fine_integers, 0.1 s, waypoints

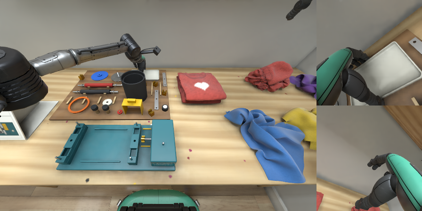R 571 -326 352, 50 -9 -86, 85 -14 50, 86, tips 15 -4 125, 24 97 126, 6 97 126, -10 40 66, -21 39 59. L 745 92 23, 2 1 -100, -100 1 -2, 96, tips 16 12 123, 21 -101 125, 4 -101 125, -13 -100 121, -27 -96 107. Base. Head 0 34. Camera 201 0 374, 65 0 -76, 0 -100 0
57139,-32586,35201,20628,17409,4686,8610,1529,-375,12456,2385,9732,12564,646,9737,12558,-964,4014,6592,-2146,3889,5921,74519,9195,2257,-21958,22176,-192,9600,1555,1234,12261,2075,-10074,12490,406,-10063,12523,-1254,-9983,12117,-2731,-9575,10667,0,0,0,15,5997

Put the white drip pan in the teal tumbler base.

57228,-32533,35140,20611,17467,4684,8706,1532,-410,12486,2382,9734,12562,648,9720,12559,-973,4035,6566,-2067,3892,5855,74487,9191,2315,-21923,22197,-176,8303,1544,360,12417,2083,-9730,12506,411,-10223,12524,-1252,-10034,12131,-2749,-9667,10593,-5,-4,-5,7,5999
